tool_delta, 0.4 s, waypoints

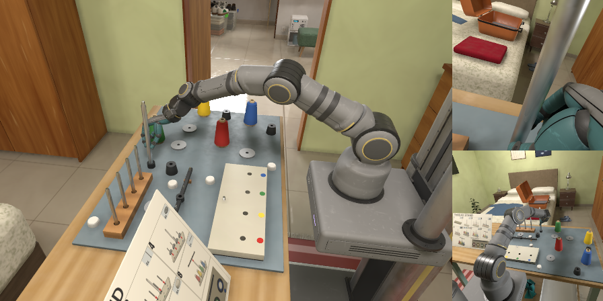R -236 564 792, -20 88 -43, -91 0 42, 3, tips 13 27 104, 13 50 105, 5 37 59. Base. Camera 662, 2 59 81, 100 -3 0

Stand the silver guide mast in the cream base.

R513496478501501500497t501511497i502490496m500500497 B500501500
